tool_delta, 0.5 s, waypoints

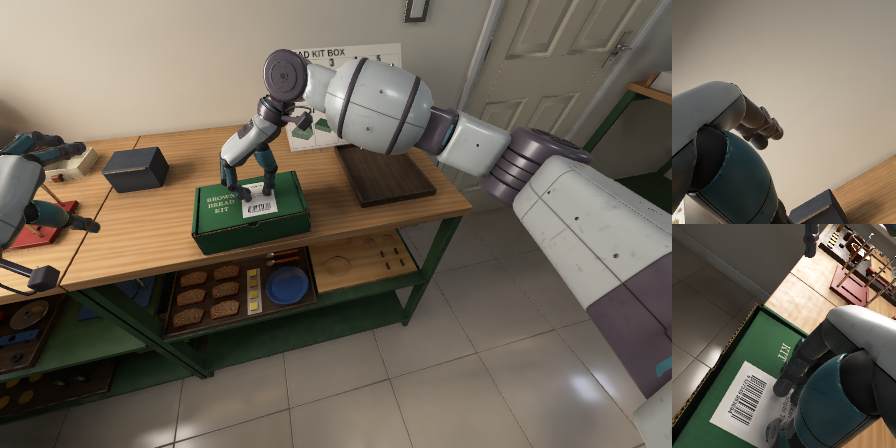R -185 381 463, 0 100 0, -95 0 -30, 24, tips 21 36 153, 30 80 154, 6 81 154. L -458 290 362, -13 61 78, 10 79 -61, 119, tips 21 14 152, 30 -129 154, 5 -130 155. Base. Camera 1325, 0 73 69, 100 0 0

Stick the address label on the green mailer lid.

R509499490501501500502t501499500i500501500m499500500 L500500501500500500500t500500500i500500500m500500500 B500500500
